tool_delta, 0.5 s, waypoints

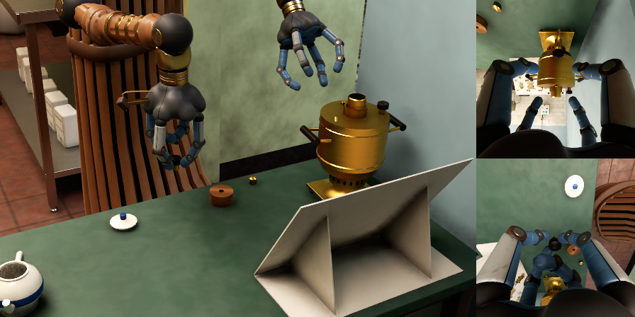R -120 710 1289, 0 100 0, 41 0 91, 0, tips 0 -30 178, 20 -1 180, 0 -26 113, -22 0 181. L 220 640 1618, 30 68 -67, 45 53 73, 95, tips 0 57 179, 57 0 178, 0 -57 179, -57 0 179. Base. Camera 908, 1 48 88, 100 -3 0

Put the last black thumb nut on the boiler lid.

R439550464500500487501t500500500i492500496m500500501r509500496 L500500500500500500500t500500500i500500500m500499500r500500500 B500500500
